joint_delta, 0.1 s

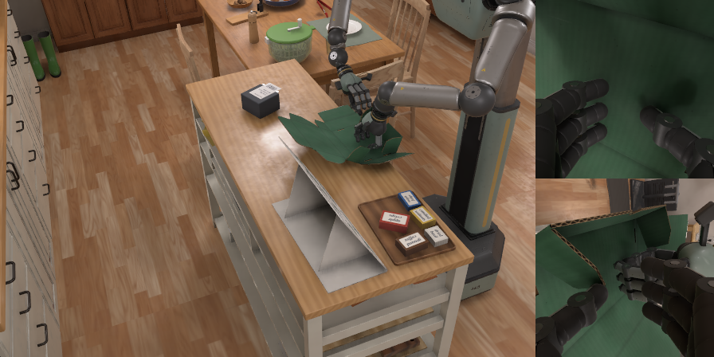R joints 66 55 -113 103 -11 22 42, 419 -79 95, -1 85 -53, -1 53 85, 29, tips 0 -24 145, 23 23 147, 0 23 147, -23 23 147. L joints 49 34 -78 97 -58 -25 56, 454 38 28, 7 -36 -93, -17 92 -37, 28, tips 0 23 144, 23 -23 147, 0 -23 147, -23 -23 147. Torso joints 923. Base. Camera 1318 1542 1259, -23 -74 -63, -93 35 -7

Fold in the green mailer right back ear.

R580506495481434528532501t500500500i500500500m500500500r500500500 L491501497489515505484517t500517504i500500500m500500500r500500500 B500500500
